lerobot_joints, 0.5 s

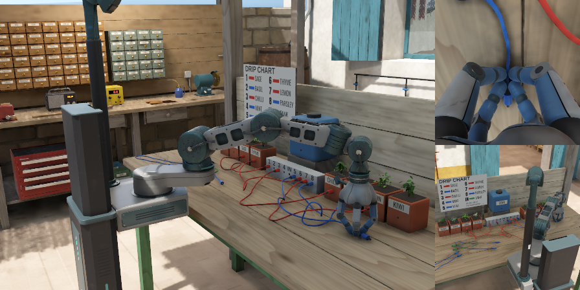R joints 31 20 65 45 0 71 -3, 542 -495 858, 0 0 -100, 67 -74 0, 11, tips 0 -15 158, 16 0 158, 0 15 157, -15 0 157. Torso joints 588. Base. Camera -435 -1427 1466, 45 86 -24, 88 -48 -3
{"j1.pos": 30.6, "j2.pos": 19.7, "j3.pos": 64.8, "j4.pos": 44.5, "j5.pos": 0.1, "j6.pos": 70.9, "j7.pos": -2.7, "grip.pos": 7, "thumb_x.pos": 0.0, "thumb_y.pos": -14.9, "thumb_z.pos": 157.7, "index_x.pos": 15.5, "index_y.pos": 0.0, "index_z.pos": 157.6, "middle_x.pos": 0.0, "middle_y.pos": 15.3, "middle_z.pos": 157.5, "ring_x.pos": -15.1, "ring_y.pos": 0.0, "ring_z.pos": 157.5, "t1.pos": 587.8, "forward.pos": 0.0, "left.pos": 0.0, "turn_left.pos": 0.0}

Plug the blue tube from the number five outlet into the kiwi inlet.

{"j1.pos": 31.3, "j2.pos": 18.9, "j3.pos": 66.2, "j4.pos": 43.2, "j5.pos": 0.3, "j6.pos": 70.9, "j7.pos": -2.7, "grip.pos": 0, "thumb_x.pos": 0.0, "thumb_y.pos": -12.2, "thumb_z.pos": 157.6, "index_x.pos": 11.8, "index_y.pos": 0.0, "index_z.pos": 157.9, "middle_x.pos": 0.0, "middle_y.pos": 6.6, "middle_z.pos": 157.9, "ring_x.pos": -6.1, "ring_y.pos": 0.0, "ring_z.pos": 157.9, "t1.pos": 587.2, "forward.pos": 0.2, "left.pos": 0.0, "turn_left.pos": 0.0}
